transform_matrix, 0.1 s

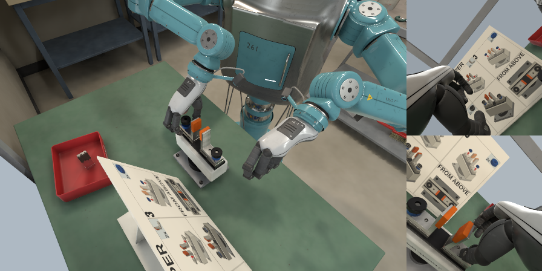R 558 -51 143, 0 0 -100, 94 -35 0, 35, tips 15 22 125, 21 71 125, 4 72 125. L 628 174 192, 42 -5 -90, -84 34 -41, 24, tips 17 -20 107, 16 -74 108, 6 -44 75. Base. Camera 885 196 622, -53 -31 -79, -52 86 1
right matrix: 0.347 0.938 -0.004 0.558 0.938 -0.347 0.000 -0.051 -0.002 -0.003 -1.000 0.143; gripper: 0.035; thumb: 0.015 0.022 0.125; index: 0.021 0.071 0.125; middle: 0.004 0.072 0.125
left matrix: -0.333 -0.843 0.423 0.628 -0.937 0.345 -0.051 0.174 -0.103 -0.414 -0.905 0.192; gripper: 0.024; thumb: 0.017 -0.020 0.107; index: 0.016 -0.074 0.108; middle: 0.006 -0.044 0.075
base: 0.000 0.000 0.000

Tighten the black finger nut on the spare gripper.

right matrix: 0.345 0.938 -0.001 0.540 0.938 -0.345 0.001 -0.041 0.001 -0.001 -1.000 0.143; gripper: 0.033; thumb: 0.015 0.023 0.124; index: 0.021 0.072 0.125; middle: 0.004 0.072 0.124
left matrix: -0.333 -0.842 0.424 0.627 -0.937 0.345 -0.051 0.174 -0.103 -0.414 -0.904 0.193
